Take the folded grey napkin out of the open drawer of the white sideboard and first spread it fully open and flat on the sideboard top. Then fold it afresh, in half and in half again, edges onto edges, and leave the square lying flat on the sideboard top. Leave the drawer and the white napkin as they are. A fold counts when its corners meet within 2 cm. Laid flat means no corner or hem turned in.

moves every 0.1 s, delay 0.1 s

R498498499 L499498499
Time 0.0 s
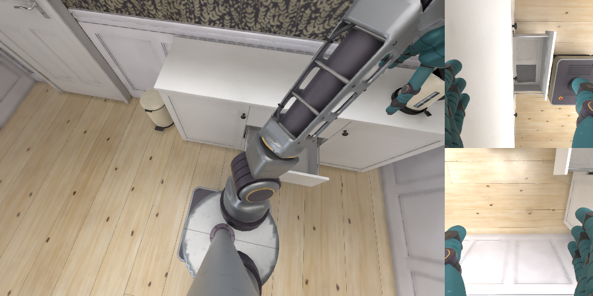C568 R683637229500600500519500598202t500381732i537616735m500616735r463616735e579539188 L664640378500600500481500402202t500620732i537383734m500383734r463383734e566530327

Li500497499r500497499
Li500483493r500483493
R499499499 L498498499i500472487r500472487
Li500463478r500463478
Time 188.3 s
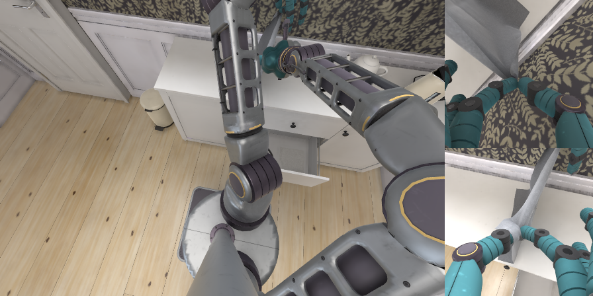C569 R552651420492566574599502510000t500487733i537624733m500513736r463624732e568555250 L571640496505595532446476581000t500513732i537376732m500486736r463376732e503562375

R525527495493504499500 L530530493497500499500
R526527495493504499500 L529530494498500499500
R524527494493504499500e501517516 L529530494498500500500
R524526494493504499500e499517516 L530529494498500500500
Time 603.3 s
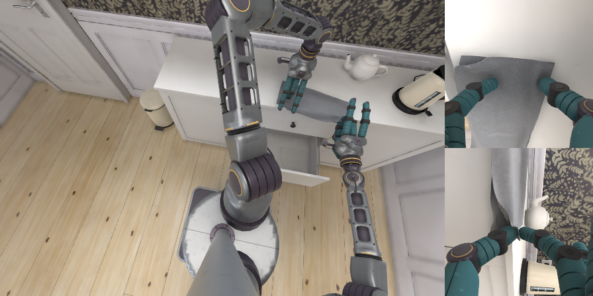C569 R663711375519515597503401515000t500483730i537642724m500511731r463624732e615677186 L595710429499600502524498597079t500555732i537338709m500447735r463336706e502580387

L489502481500499500500
L490502482
L490502482500499500500m500495502
L490502482
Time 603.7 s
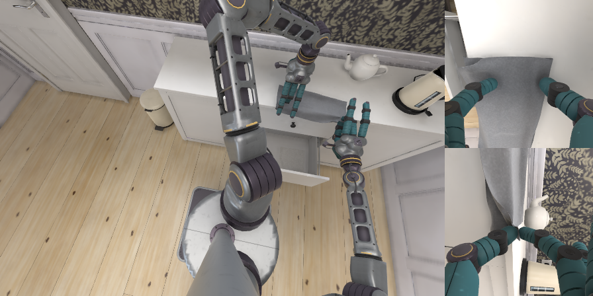C569 R663711375519515597503401515000t500483730i537642724m500511731r463624732e615677186 L592710422499600501522499598080t500555732i537338709m500446735r463336706e498575384

L491502484501499500500
L493502487m500496501
L494502490
L495502494
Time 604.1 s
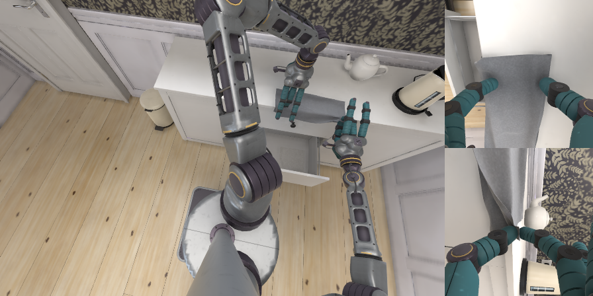C568 R663711375519515597503401515000t500483730i537642724m500511731r463624732e615677186 L589710416499600502521498598079t500555732i537338709m500447735r463336706e496572381

hold
L498502498
hold
L498502498501500500500m500495501
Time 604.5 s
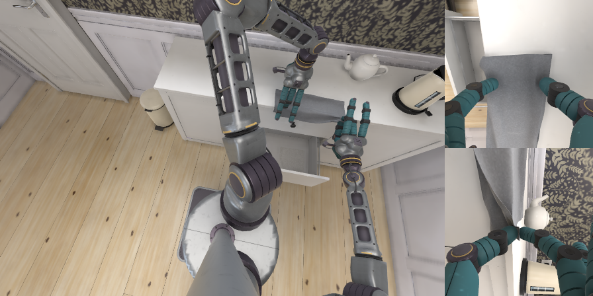C568 R663711375519515597503401515000t500483730i537642724m500511731r463624732e615677186 L589710415499600501521499598078t500555732i537338709m500448734r463336706e495572381

hold
hold
hold
hold
hold
Lm500495502
hold
hold
hold
hold
hold
hold
hold
hold
hold
hold
hold
hold
hold
hold
Lm500494502
hold
Lm500494501
hold
hold
hold
hold
hold
hold
hold
hold
hold
hold
hold
Lm500495502
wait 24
Lm500494501
hold
hold
hold
hold
hold
hold
Lm500495502
hold
hold
hold
hold
hold
Lm500495501
hold
hold
hold
hold
hold
hold
hold
hold
hold
hold
hold
hold
hold
hold
L498502499499500500500
L498502500497500500500
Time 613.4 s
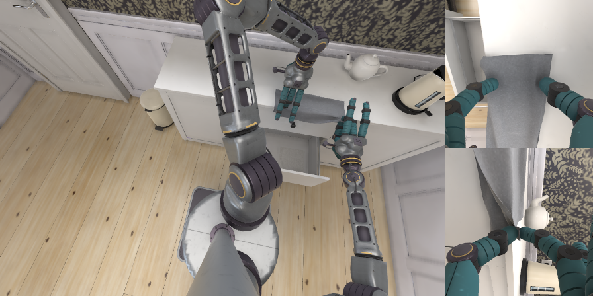C568 R663711375519515597503401515000t500483729i537642724m500511731r463624732e615677186 L589710415499600501521499598078t500555732i537338709m500448734r463336706e495572381

L499502501m500496502
L499503501499500501500
Rt500507498 L501503503499501501500t500499500i500498498m500502499r500501500
L502503506499503500500t500496500i500502501m500508498r500504503
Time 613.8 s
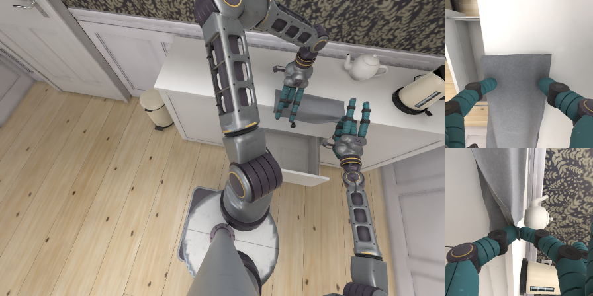C568 R663711375520515597503401515000t500483729i537642724m500511731r463624732e615677186 L589710416499600498521502598081t500553732i537338709m500444736r463336706e496574382

L504503509500504500500i500507506m500509498r500510508
Rt500508497m500489496 L506503512499505500500t500498500i500508506r500510508
L508503513499506500500t500499501r500510508
L508503514499506500500i500499499m500502500r500510507
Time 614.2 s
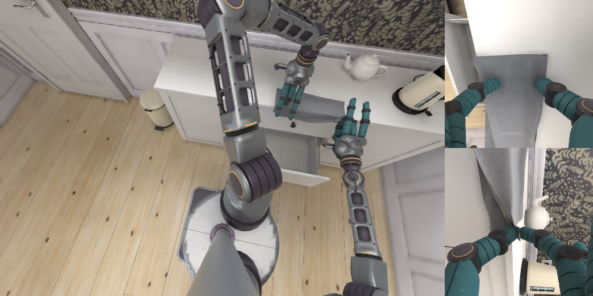C568 R663711375520515597503401515000t500484730i537642724m500511731r463624732e615677186 L591710420498600498526502597067t500547731i537348717m500452734r463344713e498576384

Rm500488495 L508503514499506500500i500493494r500505504
L508503514499506500500i500490492r500499500
L509503513499506500500t500503501i500489492r500495496
L509504513499506500500i500489491r500494495
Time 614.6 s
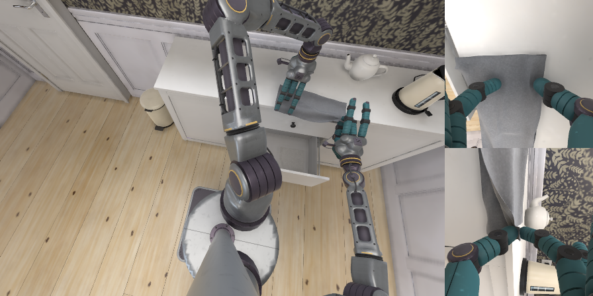C568 R663711375520515597503401515000t500484730i537642724m500511732r463624732e615677186 L595710426498600498535502594061t500543730i537352720m500453734r463351719e501581387

L510504513499505500500i500491492r500494495
L509504512499505500500t500504502i500496496r500494496
L509504510500505500500i500499499r500496497
L507504508500504501500i500499499r500498498
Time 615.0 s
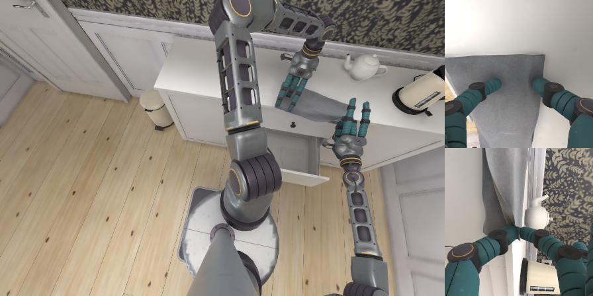C568 R663711375520515597503401515000t500484730i537642724m500511732r463624732e615677186 L600711432499600498542503591060t500542730i537341711m500454734r463343713e505586390

L505503506499503501500r500498498
L503504504499502500500i500499499
L501504503i500499499
Lt500505502i500499499r500499499
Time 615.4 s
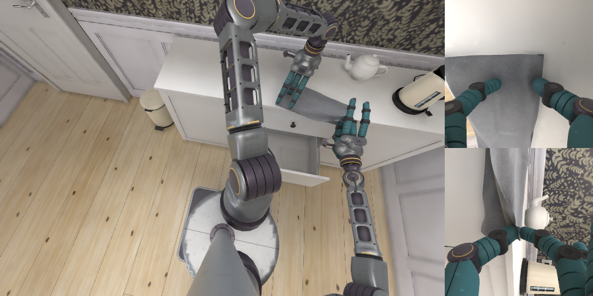C568 R663711375519515597503401515000t500484730i537642724m500511732r463624732e615677186 L602711435498600498547502588059t500541730i537341710m500454734r463340710e507588391

hold
Lr500499499
Li500499500
hold
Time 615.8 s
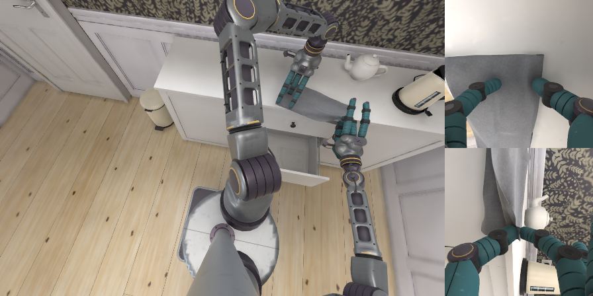C568 R663711375519515597503401515000t500484730i537642724m500511732r463624732e615677186 L603711435499600499547502588059t500541730i537340710m500454734r463340710e507588392

hold
Li500500499
hold
hold
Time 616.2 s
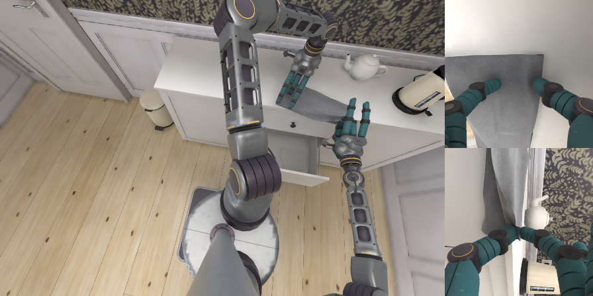C568 R663711375519515597503401515000t500484730i537642724m500511732r463624732e615677186 L603711435499600499547502588059t500541730i537339710m500454734r463339709e507588392

hold
hold
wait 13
L499503500500501500500
L501503503500502500500
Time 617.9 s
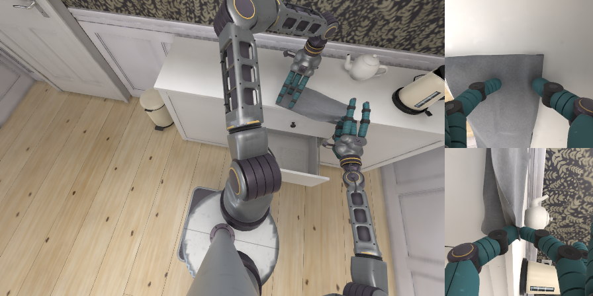C568 R663711375519515597503401515000t500484730i537642724m500511732r463624732e615677186 L603711435499600499547502588059t500541730i537345714m500454734r463339709e507588392

L503503506500502500500m500501501
L505504508499502500500
L506503509499503500500
L507504509500503500500
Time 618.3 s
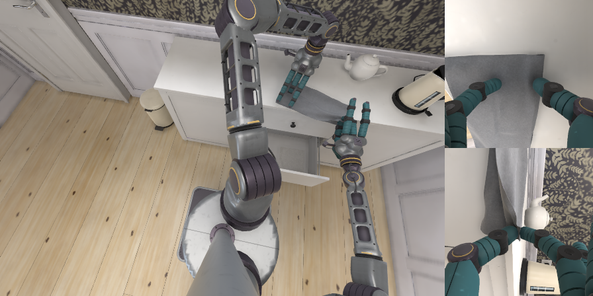C568 R663711375519515597503401515000t500484730i537642724m500511732r463624732e615677186 L604710438499600499550501587059t500542731i537345714m500454734r463339709e509590392

L506504509500503500500t500503501m500501500
L506504508500503500500
L505504508501503500500
L505504506
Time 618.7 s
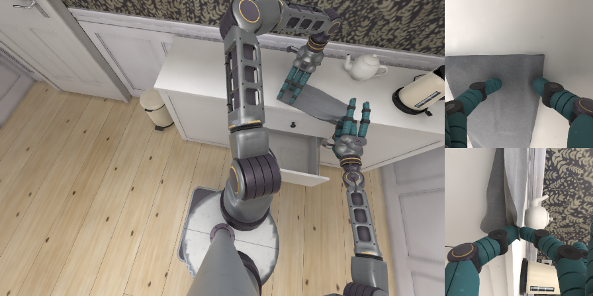C568 R663711375520515597503401515000t500484730i537642724m500511732r463624732e615677186 L608710442499600498554502584059t500542730i537345714m500454734r463339709e512593394

L503504505500501501500
L502503503500501500500
L500503501500501500500
L499503500
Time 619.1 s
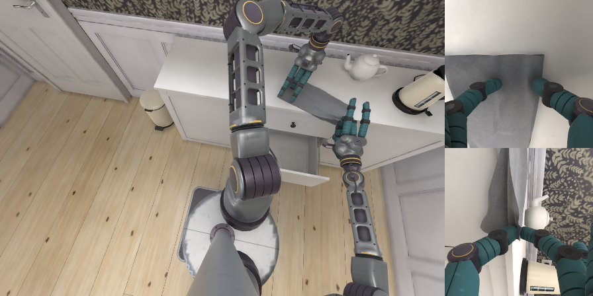C568 R663711375520515597503401515000t500484730i537642724m500511732r463624732e615677186 L610711444499600499556502583058t500541730i537345714m500455734r463339709e515594394

hold
hold
hold
R498496499500500496500
R497493499500500492500
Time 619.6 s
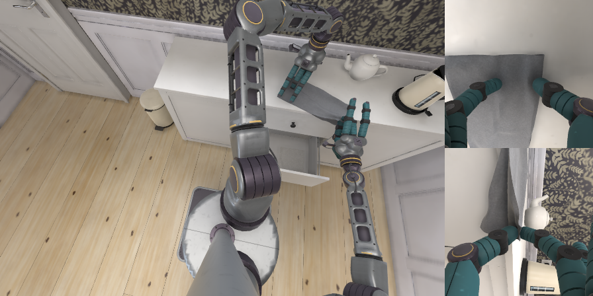C568 R663711375519515597503401515000t500484730i537642724m500511732r463624732e615677186 L610711444499600499556502583058t500541730i537345714m500455734r463339709e515594394

R495489499500499487500
R495487500501499484500
R496488500501499483500
R496490501500499483500
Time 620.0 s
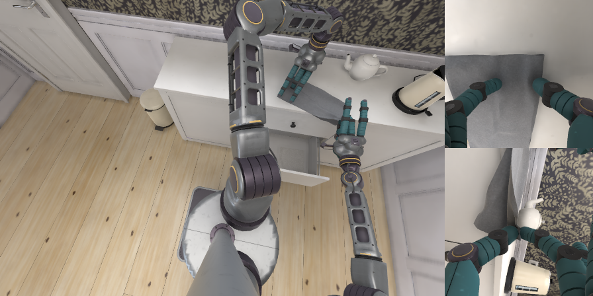C568 R662708375521511597485402515000t500484730i537642724m500511732r463624732e615677185 L610711444499600499556502583058t500541730i537345714m500455734r463339709e515594394

R496490500500500482500
R496490500501500482500
R496491500501500483500
R497491501501500483500e488524503
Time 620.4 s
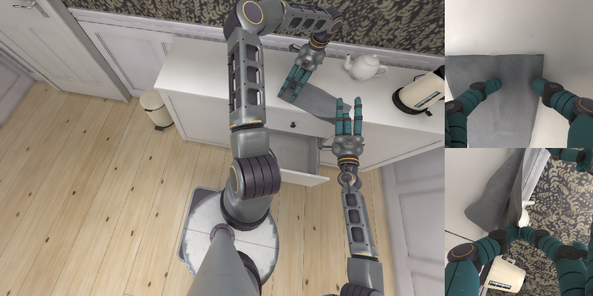C568 R661704375522506597459410515000t500484730i537642724m500511732r463624732e613681184 L610711444499600499556502583058t500541730i537345714m500455734r463339709e515594394

R496490501502500483500e495510504
R496491501502500483500e504492505
R495490501502500483500e510478505 L499500499
R495490501501500484500e512474507 L499497499
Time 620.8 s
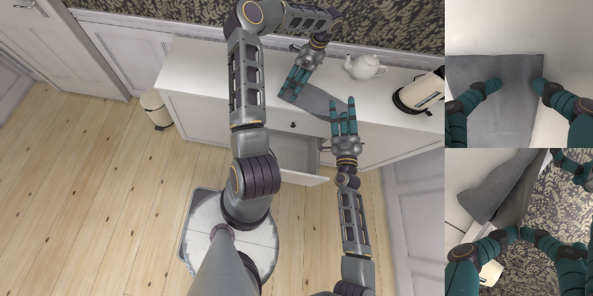C568 R660701376522499598437424513000t500484730i537642724m500511732r463624732e612684185 L610710444499600499556502583058t500541730i537345714m500455734r463339709e515594395

R496491500501500486500e511474508 L499491499
R497492500501500489500e509476509 L498484499
R497493500501500492500e507480509 L499477499t500505501i500491492m500499501r500497497
R498495499500500495500e505486507 L499477499t500510500m500493500
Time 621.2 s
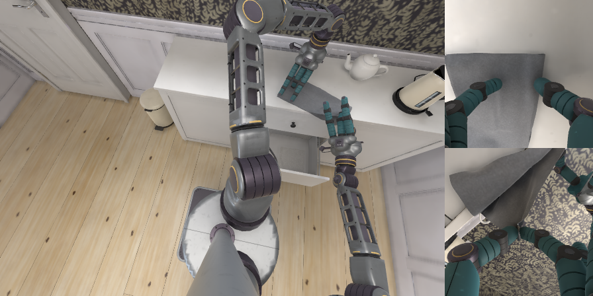C569 R658698376521492597422439512000t500484730i537642724m500511732r463624732e616674186 L610708444499600499556502583061t500544731i537345715m500455734r463339709e514593393

R499497499499500497500e503492505 L499485499r500497498
Re501497504 Lt500507500m500495500
Li500494494
Li500494494
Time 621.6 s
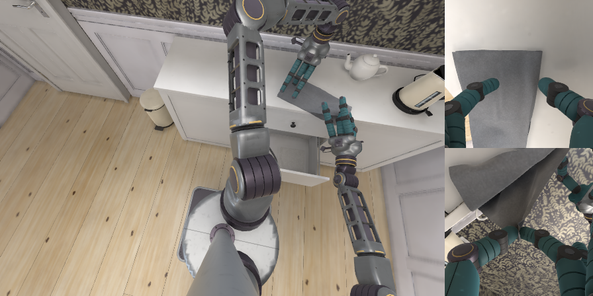C569 R659697376521492597419443512000t500484730i537642724m500511732r463624732e617670187 L610702444499600499556502583076t500553732i537341711m500449734r463335706e514590392

R498498499
hold
L499497499t500503500m500497500
L502496500501496500500t500508500m500492500
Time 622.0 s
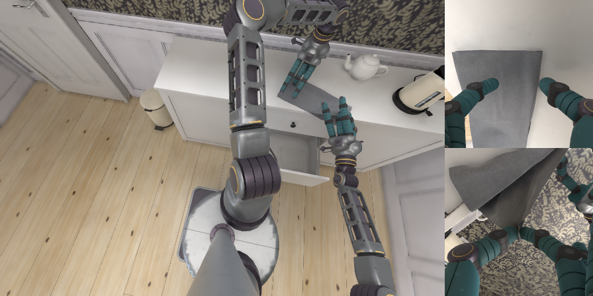C569 R658697376521492597419443512000t500484730i537642724m500511732r463624732e617670187 L610702444498600499556502583078t500554732i537341711m500448735r463336707e515590392

L507494500501492500500t500514500m500486500
L512491499502488500500t500517500m500483500
L516489499503485500500t500515500m500486500
R499498499 L517488499503483501500
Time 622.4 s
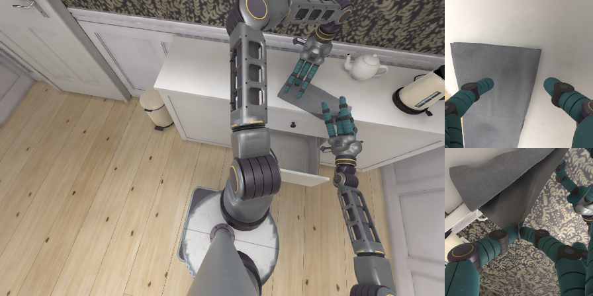C569 R658697376521492597419443513000t500484730i537642724m500511732r463624732e617671187 L613700444498600500547501588102t500566732i537341711m500435735r463336707e517588392

L517488500502483501500
L517488500503483500500
L517488500503484500500
L517488499503484500500
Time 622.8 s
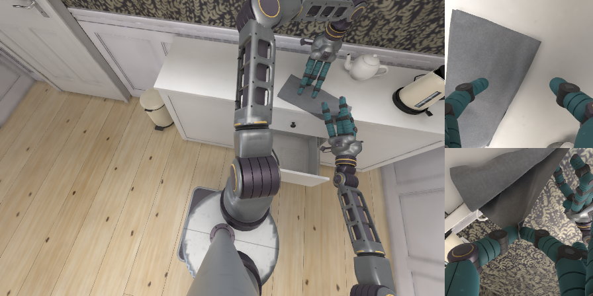C569 R658697376521492597419443512000t500484730i537642724m500511732r463624732e617670187 L621696444497600503521498598119t500575732i537341711m500428735r463336707e525586391

L517488499503484501500
R498498500 L517489498503484501500
L519489498503484500500
L520490496503483500500
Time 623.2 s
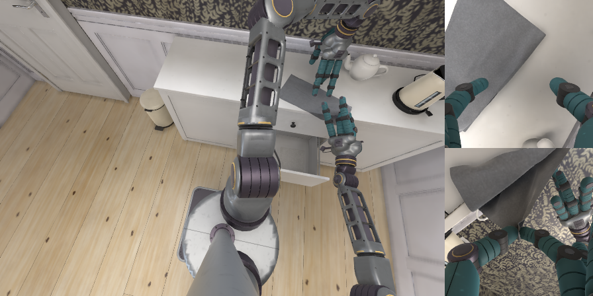C569 R658697376521492597419443513000t500484730i537642724m500511732r463624732e617671187 L629692444495600505496495600119t500575732i537341711m500428735r463336707e534584390

L521491494503483500500
L523492492503484501500
L525492491503484501500
L527492488503484502500
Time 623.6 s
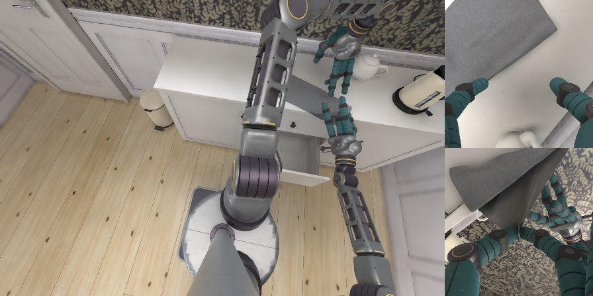C569 R658697376521492597419443513000t500484730i537642724m500511732r463624732e617671187 L638689443492599507470491595119t500575732i537341711m500428735r463336707e545584388

L529493486502484502500
L532494483502484501500
L533494481502484501500
L534494479502484502500
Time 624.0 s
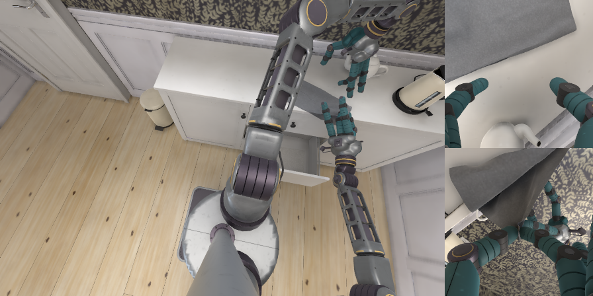C569 R658697376521492597419443513000t500484730i537642724m500511732r463624732e617671187 L651687438488599507447488584119t500575732i537341711m500428735r463336707e559588385

L534496479502484502500
L533497480503484502500
L531497480503484502500
L528497480502484501500
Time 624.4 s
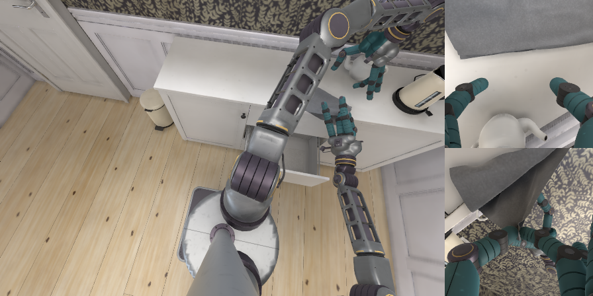C569 R658697376521492597419443513000t500484730i537642724m500511732r463624732e616671187 L666686429483598505427484567119t500575732i537341711m500428735r463336707e577594380

L524499479502484501500
L519501475501487502500
L516504468500490503500
L505509462499493503500e513505492
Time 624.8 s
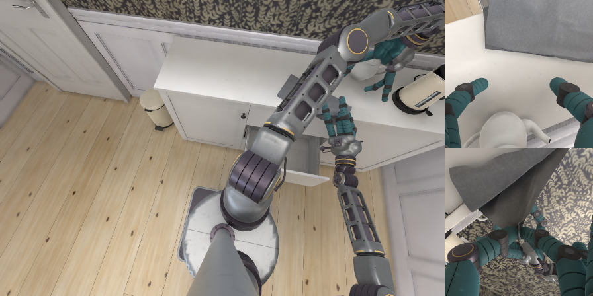C569 R658697376521492597419443513000t500484730i537642724m500511732r463624732e616671187 L677686420479598502414480547119t500575732i537341711m500427735r463336707e592600372

L492513458498496503500
R498497499 L482515458496497503500
L480515459494497503500
L481514467494498502500
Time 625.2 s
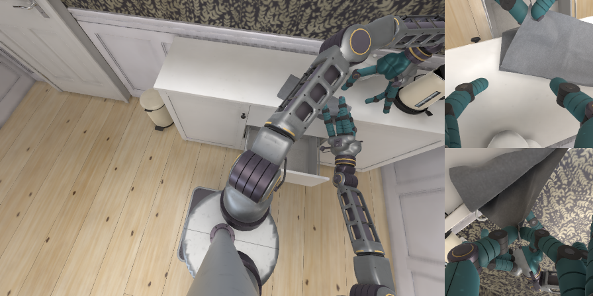C569 R658697376521492597419443512000t500484730i537642724m500511732r463624732e616671187 L676692403474597499411476539119t500575732i537341711m500427735r463336707e591598373

R499498499 L483511475494499502500
L486507483494499501500
L490504489
L494501495
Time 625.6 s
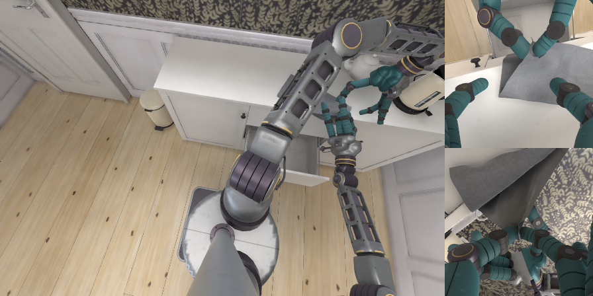C569 R658697376521492597419443512000t500484730i537642724m500511732r463624732e616671187 L669698391471596493411476539119t500575732i537341711m500427735r463336707e585597376

L497499498498500501500
hold
hold
hold
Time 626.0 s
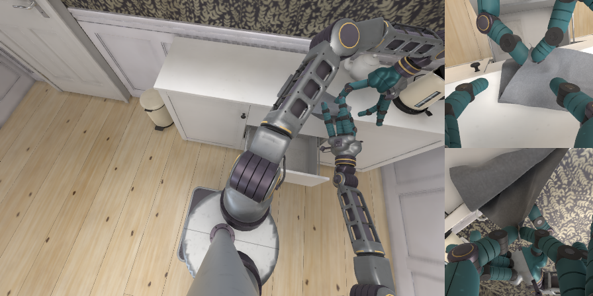C569 R658697376521492597419443512000t500484730i537642724m500511732r463624732e616671187 L668699390471595491411476539119t500575732i537341711m500427735r463336707e584597377

hold
L496500500500500499500
L494504501
L490507502501500498500
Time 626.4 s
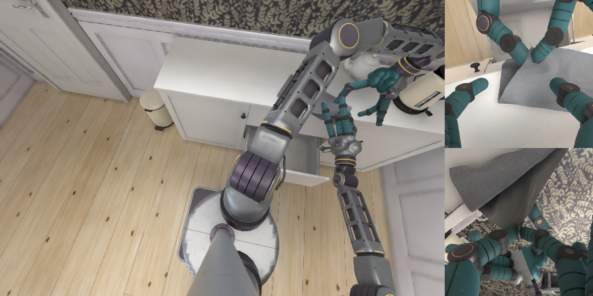C569 R658697376521492597419443512000t500484730i537642724m500511732r463624732e616671187 L668699390471595491411476539119t500575732i537341711m500427735r463336707e584598377

L489509502
L486506503
L484503505
L483500506500500499500e489496505
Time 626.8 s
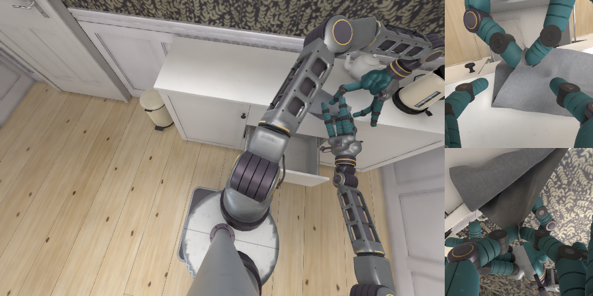C569 R658697376521492597419443512000t500484730i537642724m500511732r463624732e616671187 L663703392472596492411477539119t500575732i537341711m500427735r463336707e579597380

L482499506
L483498506
L484498507
L487498509500501500500
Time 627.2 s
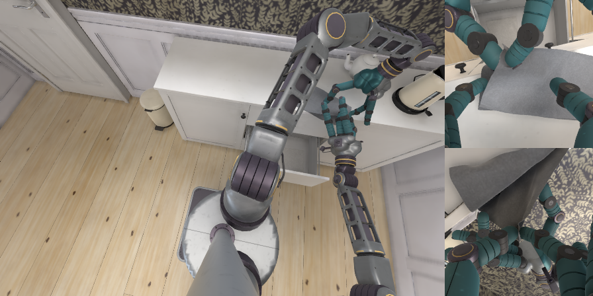C569 R658697376521492597419443512000t500484730i537642724m500511732r463624732e617671187 L657704394473596492411478539119t500575732i537341711m500427735r463336707e572593382

L491498512502501500500
L497498514504501500500
L502498514504502499500
L505498514504502499500
